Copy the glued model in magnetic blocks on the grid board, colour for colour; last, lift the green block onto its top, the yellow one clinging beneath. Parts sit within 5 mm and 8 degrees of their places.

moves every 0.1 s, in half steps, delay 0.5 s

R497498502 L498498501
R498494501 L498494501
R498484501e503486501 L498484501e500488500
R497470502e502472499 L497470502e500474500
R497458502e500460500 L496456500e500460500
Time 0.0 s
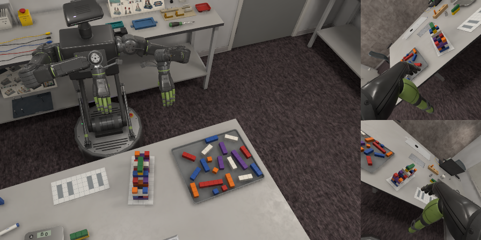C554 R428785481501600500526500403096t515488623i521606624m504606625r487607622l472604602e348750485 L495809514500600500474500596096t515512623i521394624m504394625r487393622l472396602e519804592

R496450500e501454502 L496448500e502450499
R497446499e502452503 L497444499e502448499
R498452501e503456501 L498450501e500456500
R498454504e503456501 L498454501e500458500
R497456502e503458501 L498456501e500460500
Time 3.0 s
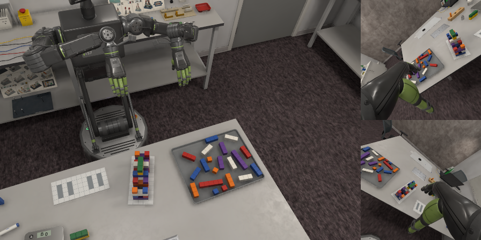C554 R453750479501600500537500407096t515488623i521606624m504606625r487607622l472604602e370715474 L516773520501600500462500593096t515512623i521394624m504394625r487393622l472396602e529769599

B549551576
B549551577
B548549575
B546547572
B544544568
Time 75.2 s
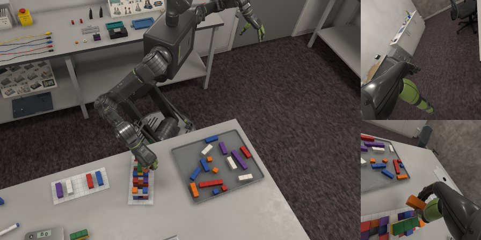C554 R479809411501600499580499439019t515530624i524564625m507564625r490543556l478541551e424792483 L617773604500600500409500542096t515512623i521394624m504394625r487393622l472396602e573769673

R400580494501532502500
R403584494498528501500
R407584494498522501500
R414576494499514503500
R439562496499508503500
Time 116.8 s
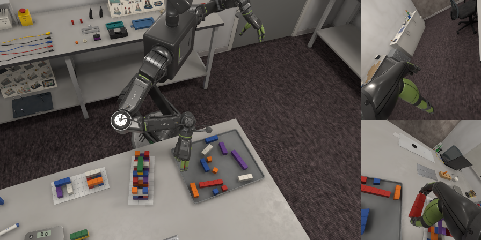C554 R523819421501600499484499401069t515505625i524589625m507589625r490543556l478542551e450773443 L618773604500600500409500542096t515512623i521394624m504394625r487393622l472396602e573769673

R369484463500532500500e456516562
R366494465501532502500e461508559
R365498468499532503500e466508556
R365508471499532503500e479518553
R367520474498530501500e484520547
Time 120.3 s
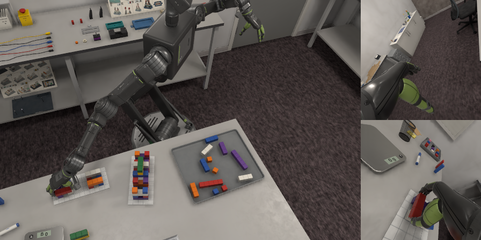C554 R378852393499600499407499464069t515505624i524589625m507589625r490543556l478542551e427789474 L617773604501600500409500542096t515512623i521394624m504394625r487393622l472396602e573769673

R506500501500502500500
R506500501500504500500
hold
R504498500
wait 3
Rt503530496i499485499m499485498
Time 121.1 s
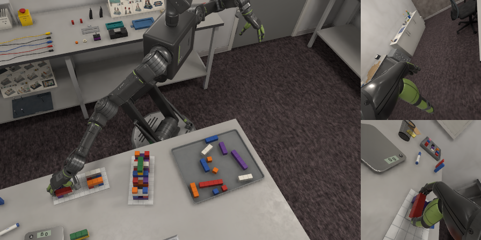C554 R379852393500600499407499464069t514505624i524589625m507589625r490543556l478542551e427789474 L617773604501600500409500541096t515512623i521394624m504394625r487393622l472396602e573769673

Rt501514500i500493500m499493500
Rt500499500i500501500m500501500
Rt500498500i500503500m501503500
Rt500496500i500504500m501504500
Rt500493500i500507500m500507500r500499502l500499501
Ri500504500m500504500r500498506l501498505
Rt501498500i500501500r500499504l500499504
Rr500497504l500499502
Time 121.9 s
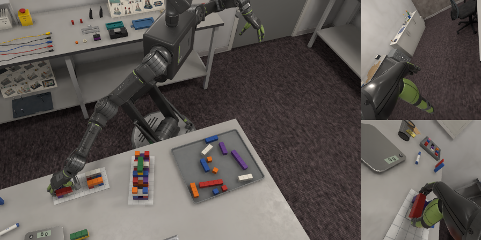C554 R379852393500600499406499465073t514503624i524590625m506591625r490543556l478542551e428789474 L617773604501600500409500542096t515512623i521394624m504394625r487393622l472396602e573769673

R503490501r500498504l500500502
R503476501t500501500
R501464502
R501458502r500500502l501500502
R503468501
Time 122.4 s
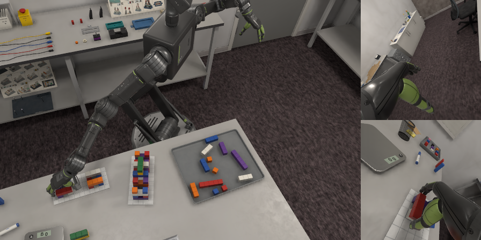C554 R379853393499600499406499465085t515497624i524596625m507597625r490541560l478540555e428789474 L617773604501600500409500541096t515512623i521394624m504394625r487393622l472396602e573769673

R503484501r500501501
Rr500501501l500500501
hold
hold
Rl501499501
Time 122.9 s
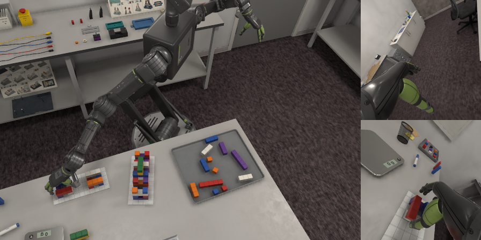C554 R379845393499600499406499465083t515498624i524596625m507597625r490539565l478540558e425788476 L617773604501600500409500541096t515512623i521394624m504394625r487393622l472396602e573769673

hold
R506496501
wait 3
R519484500t500508500i500493500m499493500
R540470501500496500500t500512500i500488500m499488500
R571460501500490500500t500512500i500488500m500488500e488504526
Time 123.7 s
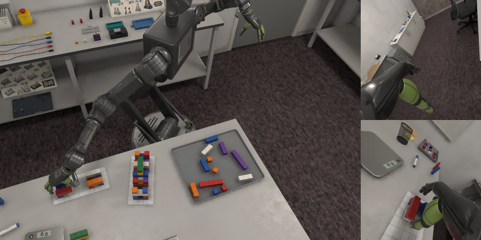C554 R379845393499600499406499465083t515498624i524596625m507597625r490540566l479539560e425788476 L617773604501600500409500541096t515512623i521394624m504394625r487393622l472396602e573769673

R598454503500482500500t500511500i500488500m500488500e488506531
R616450501500472500500t500511500i500488500m500488500e488506531
R623448502502460499500t500502500i500499500m500499500e490502525
R625448505502450499500t501514498i499493499m500493498r500500498l500501498e500514523
R626446507502444499500t500503500i500497500m500496500r500500499l500501500e504516518
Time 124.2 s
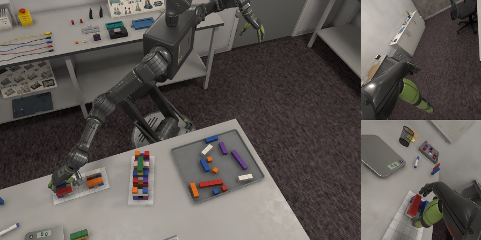C554 R385841393499600499407499463065t515507624i524586625m506587625r490540566l479539560e424788479 L617773604501600500409500542096t515512623i521394624m504394625r487393622l472396602e573769673

R626448509502440499500t500499500i500499500m500498500r500500501l500500501
R625448512502440499500t500510498i500494499m500494499r500500499l500500499
R624448515502440499500t500501500i500499500m500499500r500500501l500499500e508510498
R625450517502440499500t500508499i500496500m500496500r500500499l500500499e512510488
R626460518501440497500t500494501i500503501m500503501r500500501l500500501
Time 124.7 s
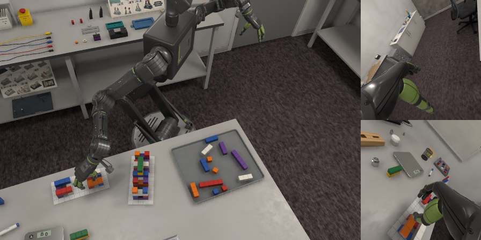C554 R416827394499600498425498434037t516522624i523574625m506575625r490540565l479539559e422790486 L617773605501600500409500541096t515512623i521394624m504394625r487393622l472396602e573768673

R630474523502440499500
R630486528502440499500
R630494532502440499500
R630498535501440497500
R628502541501440497500e508488467
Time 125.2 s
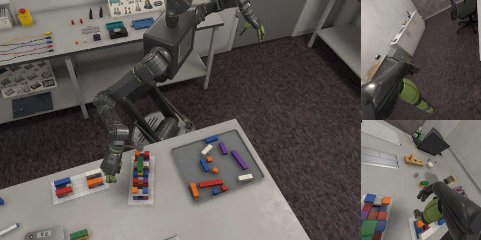C554 R449814398499600498470498405028t515527623i524570625m506570625r490540566l478539559e423792487 L617773605501600500409500541096t515512623i521394624m504394625r487393622l472396602e573768673

R626512544501440497500
R621526548502440499500
R618536550502440499500
R617540552501440497500
R615542556501440497500
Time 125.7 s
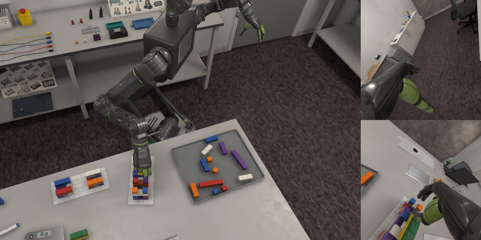C554 R483811407500600498524498403037t515521624i524573626m506573625r490540566l478539560e425791481 L617773604501600500409500541096t515512623i521394624m504394625r487393622l472396602e573768673

R611544558499440498500
R609544559499440498500e543474433
R610544561501440497500e555470426
R607542563502442499500e569478429
R601542565502444499500e580492439
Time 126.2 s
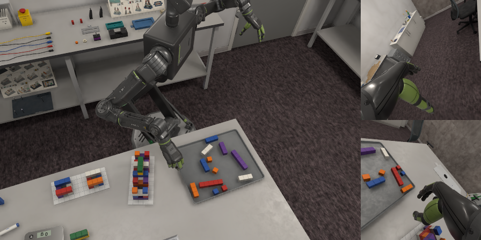C554 R515820420500600499572499430037t515521624i524573626m506573625r490540566l478539560e429789470 L618773604501600500409500541096t515512623i521394624m504394625r487393622l472396602e573768673

R595540563501444497500e585526466
R594538564501446497500e590556489
R597538570501452497500e599570505
R598540576499458498500e605570518
R596538575499468498500
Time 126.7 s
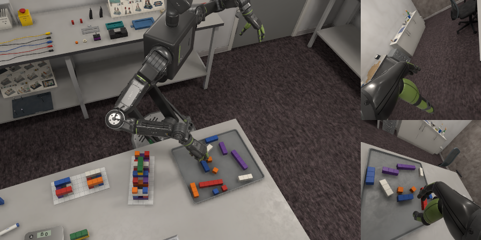C554 R544832437500600500597500478037t515521624i524573626m506573625r490540566l478539560e443783453 L618773604500600500409500541096t515512623i521394624m504394625r487393622l472396602e573768673

R588536570501480497500
R565536552501490497500
R539532532499496498500
R516520514
hold
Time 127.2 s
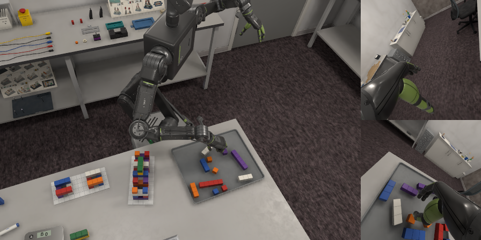C554 R570843456500600499598500521037t515521624i524573626m506573625r490540566l478539560e469797450 L618773604500600500409500541096t515512623i521394624m504394625r487393622l472396602e573768673

hold
hold
hold
hold
hold
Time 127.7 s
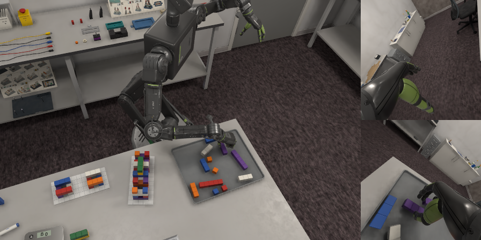C554 R583851466500600499596500528037t515521624i524573626m506573625r490540566l478539560e485806456 L618773605500600500409500541096t515512623i521394624m504394625r487393622l472396602e573769673

R494498499
hold
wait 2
R497520499
R497538499
R496540500502498499500
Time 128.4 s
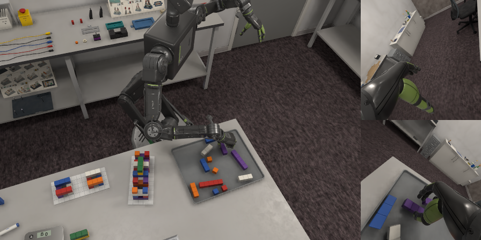C554 R583851466501600499596500528037t515521624i524573626m506573625r490540566l478539560e485806456 L618773605500600500409500541096t515512623i521394624m504394625r487393622l472396602e573769673

R497528499
R498516501
hold
hold
hold
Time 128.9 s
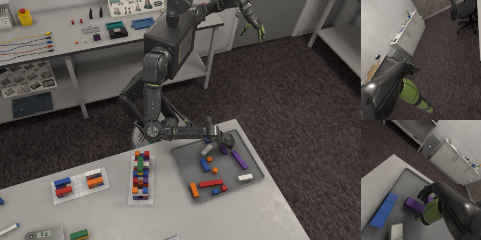C554 R582855466500600499596500528037t515521624i524573626m506573625r490540566l478539560e484807457 L618773605500600500409500541096t515512623i521394624m504394625r487393622l472396602e573769673

R497498499t500505500i500494500m500495500
hold
Rt500505500i500494500m500495500
Rt500504500i500494500m500495500
Ri500494500m500495500
Rt499500500m500495500
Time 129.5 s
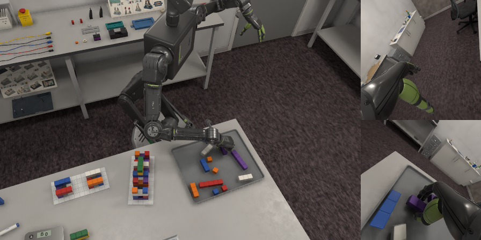C554 R582860466501600500596499529037t515521624i524573626m506573625r490540566l478539560e484808459 L618773605500600500409500541096t515512623i521394624m504394625r487393622l472396602e573768673

Rt500499500i500499499m500495500
Rt500507499i499495499m500498499r500500499
Rt502520495i499490497m500494497r500500497l501500498
Rt503531489i498485495m499489494
R497492499t504532488i497484494m499487494r500500497l501500497
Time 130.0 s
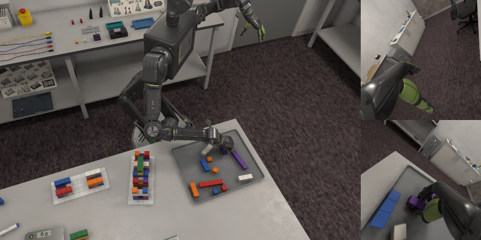C554 R582860466501600500596499529023t515527624i524564626m506565625r490540566l478539560e484807459 L618773605500600500409500541096t515512623i521394624m504394625r487393622l472396602e573768673

R497478499i497482494m499485494r500500497
R500466500t504531488r500500497l501500498
R499458498r500500497l501500498
R489450490500502500500i497483493m500486493r500500497l500500498
R472444473500506500500
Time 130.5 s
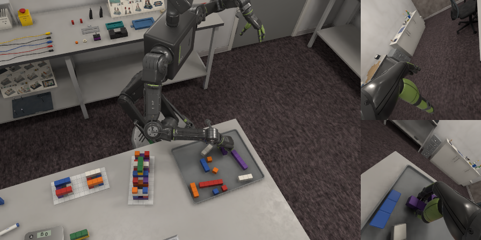C554 R582860466501600500596499529020t515528624i524562626m506563625r490540564l479539558e484807459 L618773604500600500409500541096t515512623i521394624m504394625r487393622l472396602e573769673

R450446449500514500500r500501498l500500498
R427454423500528500500
R414458410500544500500
R407458407501558502500r500501498l500501499e403450487
R405458411501566502500e406454499
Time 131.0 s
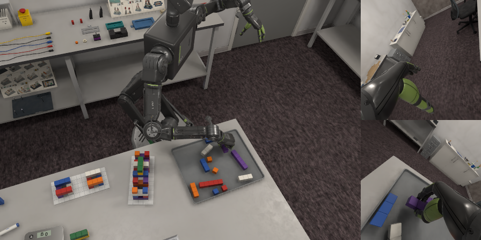C554 R582851465501600500596499528019t515528624i525561626m506562625r490540560l479539554e483805456 L618773605500600500409500542096t515512623i521394624m504394625r487393622l472396602e573769673

R401458415500568500500e409460512
R399456419498570501500r499502499l500501499e417474525
R394456424499572503500e429494541
R390456429499572503500
R388456433499572503500t505532488l500501500
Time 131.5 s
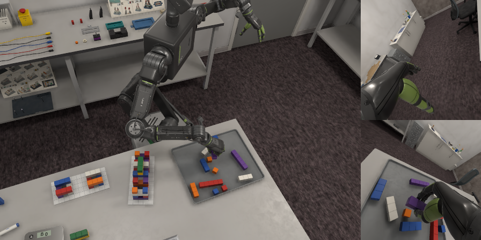C554 R563838445501600500600499497019t515528624i525561626m507562625r490541557l479540552e462793449 L618773604500600500409500542096t515512623i521394624m504394625r487393622l472396602e573769673

R385456439501570502500
R381454444501570502500
R378454451499572503500
R376456459499572503500t505532487
R373462465501572502500
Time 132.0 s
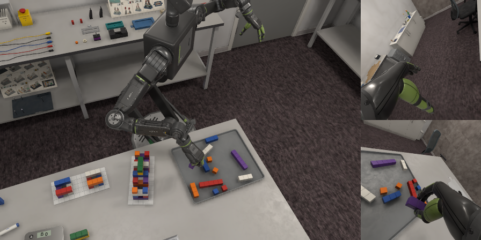C554 R538827426502600499582498443019t515528624i525561626m507562625r490543556l478541551e441788457 L618773604500600500409500541096t515512623i521394624m504394625r487393622l472396602e573768673

R368472473501572502500
R365484480501572502500e483510534
R363496488502572503500e482508535
R361502496502572503500e487510536
R361504503501572502500e490510537
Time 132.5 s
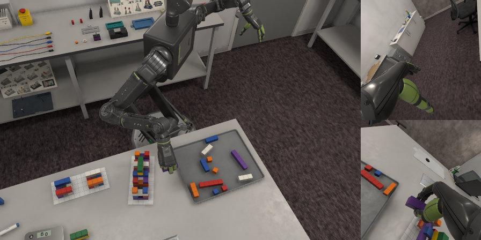C554 R504814410502600498524498403019t515528625i525561626m507562625r490543556l478542551e433792469 L618773604500600500409500542096t515512623i521394624m504394625r487393622l472396602e573769673

R366520512503572501500e492514540
R373548519503572501500e497522544
R384570525501568502500e502528548
R389582526501562502500e506528548
R395584525503550501500e507522545
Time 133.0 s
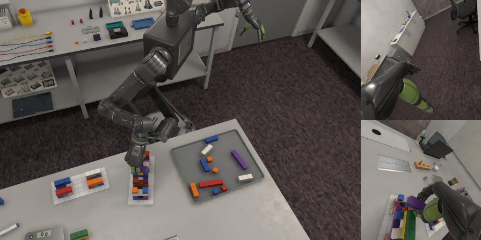C554 R468809405501600498460499408019t516528624i525561626m507562625r490543556l478542551e429795479 L617773604501600500409500541096t515512623i521394624m504394625r487393622l472396602e573768673

R403584525503534501500e503516547
R422574522501520502500
R449558517
R474538511
R491518505
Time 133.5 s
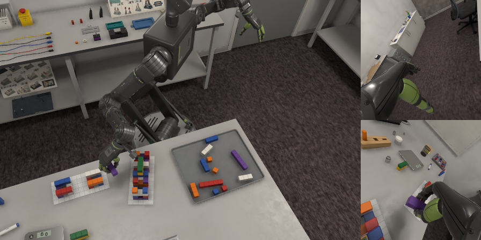C554 R435822410501600498414500449019t516528624i525561626m507562625r490543556l478542551e428800490 L617773605501600500409500542096t515512623i521394624m504394625r487393622l472396602e573768673

hold
hold
hold
hold
hold
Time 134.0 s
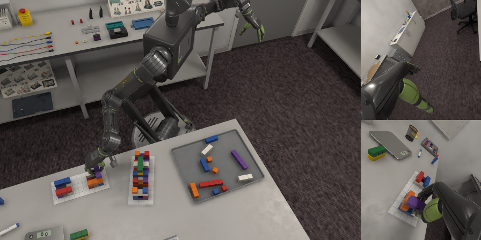C554 R417838414501600498407500464019t516528624i525561626m507562625r490543556l478542551e429803499 L617773605501600500409500542096t515512623i521394624m504394625r487393622l472396602e573769673

R504500500
hold
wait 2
R501516502498504501500t506532487
R499532503498508501500
R498532501
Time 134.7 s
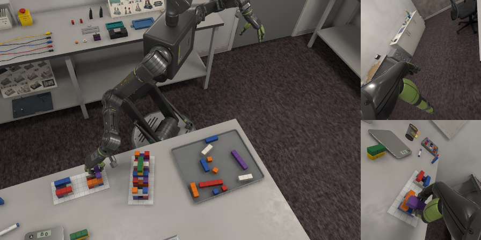C554 R417839414500600499407500464019t516528624i525561626m507562625r490543556l478542551e429804500 L617773605501600500409500542096t515512623i521394624m504394625r487393622l472396602e573768673

R500524500
R500516500
R500510500
hold
hold
Rt503532487i496482493m499487494
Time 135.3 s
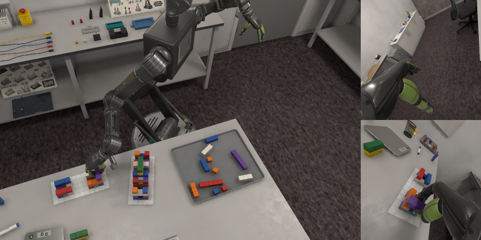C554 R417844415500600498405499467019t517528624i525562626m507562625r490543556l478542551e431806500 L617773605501600500409500541096t515512623i521394624m504394625r487393622l472396602e573768673

hold
Rt502525491i497486495m499490496
Rt501509498i500495499m499497499
Rt500499500i501501500m500501500
Rt500497500i501503500m500503500
Rt500495500i500505500m500505500
Rt499493500i500509499m500508500r500498504l501498503
Rt499497500i499507499m500506500r500499504l500499503
Rt498500500i499503500r500498506l500499504
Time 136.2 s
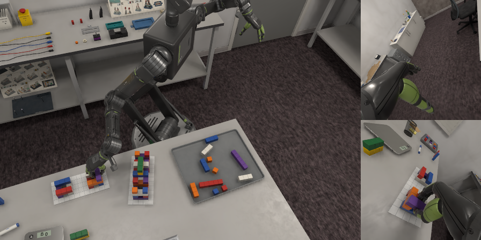C554 R417847415500600498405499467020t517528624i524562626m507562625r490543556l478542551e432806500 L617773605501600500409500541096t515512623i521394624m504394625r487393622l472396602e573768673

Ri499500500r500500504
Rr500500504e523520500
R503498498r500500502l501500502e551542499
R503498498r500500502e567550494
Rr500500502l500500502e572546491
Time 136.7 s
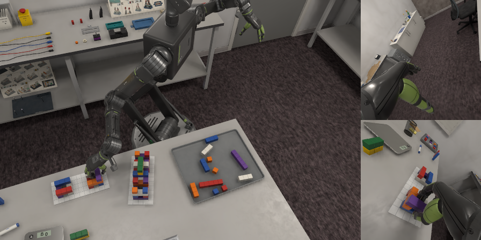C554 R417847415500600498405499467034t517521625i525570626m507570625r490542558l478541553e432806500 L617773605501600500409500542096t515512623i521394624m504394625r487393622l472396602e573769673

R502498499e576540486
Rr500499501e578534482
Rl501499501e578528478
R501498497499500503500e578524473
Re578518471
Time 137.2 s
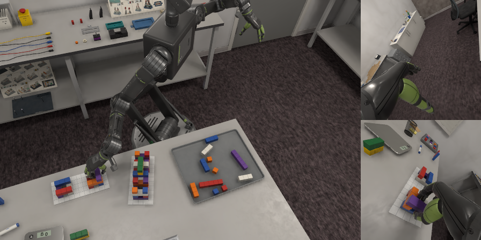C554 R417847415500600498405500467035t515522625i524571625m507571625r490541564l478540557e441813500 L617773605501600500409501542096t515512623i521394624m504394625r487393622l472396602e573769673

Re578510466
R502498499l500500501e578504463
Re578498459
Re576490456
Re572484453
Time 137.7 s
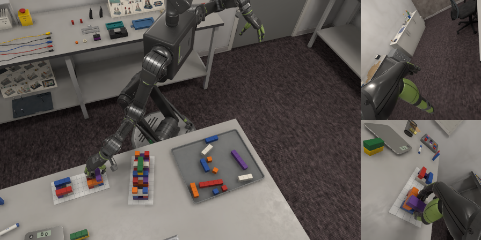C554 R417847415500600498405499467035t515522625i524571625m507571625r490540566l478540559e461822494 L617773605501600500409500542096t515512623i521394624m504394625r487393622l472396602e573769673

R500490500e550486462
R500476500e520490478
R500464500
R502456499
R519448500
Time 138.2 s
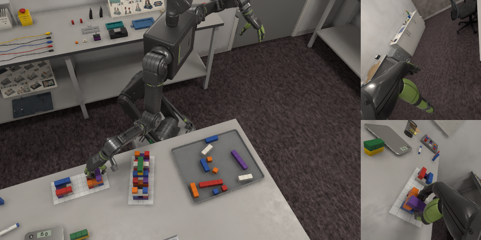C554 R417847415500600498405499467035t515522625i524571625m507572625r490540566l478539560e482822484 L618773605500600500409500541096t515512623i521394624m504394625r487393622l472396602e573768673

R544440503499496498500
R578434504499490498500
R601428504502486499500
R614426505502478499500
R619428506502470499500e542496507
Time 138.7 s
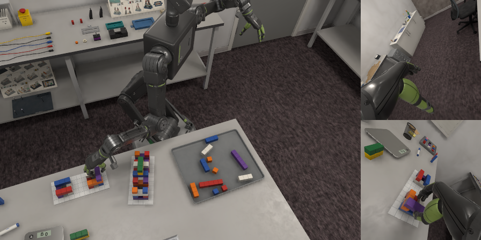C554 R417841415499600498405499468035t515522625i524571625m507571625r490540566l478539560e488819477 L618773604500600500409500541096t515512623i521394624m504394625r487393622l472396602e573768673

R621438505502468499500e540498511
R624450506502468499500
R631468506502466499500
R635486506502464499500
R638500507501466497500
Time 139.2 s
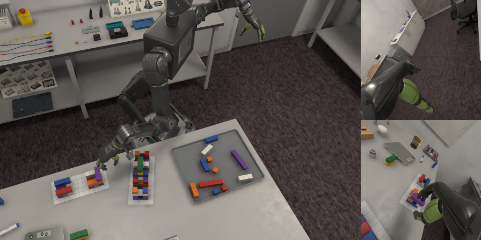C554 R438823416500600498409499458035t515522625i524571625m507572625r490540566l478539560e499818477 L618773604500600500409500541096t515512623i521394624m504394625r487393622l472396602e573768673

R638508507501466497500e544500555
R634518504501466497500e508512554
R630532505502466499500e466524544
R628540506502466499500e454526533
R629544507502466499500e460520520
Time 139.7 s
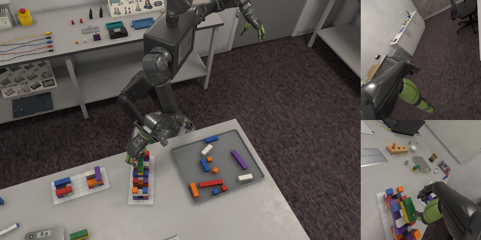C554 R472811417499600498426498432035t515522625i524571625m507572625r490540566l478539560e512817483 L618773604500600500409500541096t515512623i521394624m504394625r487393622l472396602e573768673

R629542507501466497500e472512508
R628542506501466497500e495502508
R630542505501466497500e506498501
R632542505501466497500e508496490
R630540505501466497500e508494479
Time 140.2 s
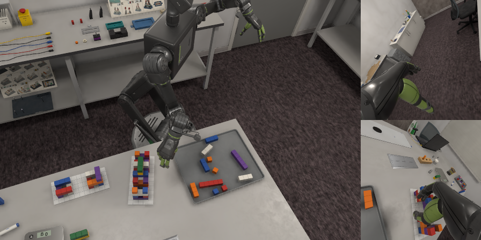C554 R509817419500600499451499413035t515522625i524571625m507572625r490540566l478539560e511821496 L618773605500600500409500542096t515512623i521394624m504394625r487393622l472396602e573768673

R628540506501466497500e499490456
R628540506499466498500e492484434
R627542504500466500500e498476421
R627544504502468499500e519466427
R626542502501472497500e539458441
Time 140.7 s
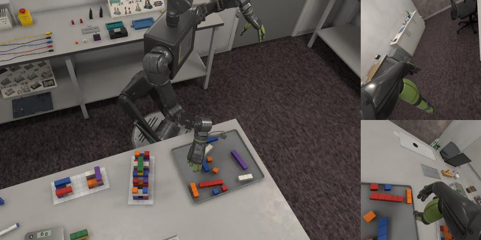C554 R544828421500600499480499402035t515522625i524571625m507572625r490540566l478539560e510821497 L618773605500600500409500541096t515512623i521394624m504394625r487393622l472396602e573769673

R621540503501480497500e559454466
R614538502501486497500e571448475
R589534504501492497500e563454487
R554530500e544466499
R525522499
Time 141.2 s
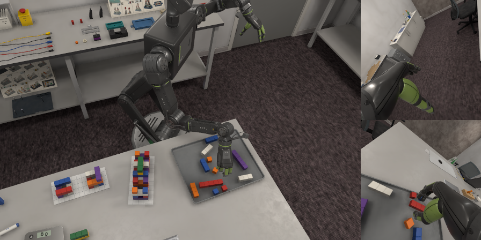C554 R580839422500600500511500401035t515522625i524571625m507572625r490540566l478539560e512816481 L618773604500600500409500541096t515512623i521394624m504394625r487393622l472396602e573769673

hold
R499500498
hold
hold
R493502493
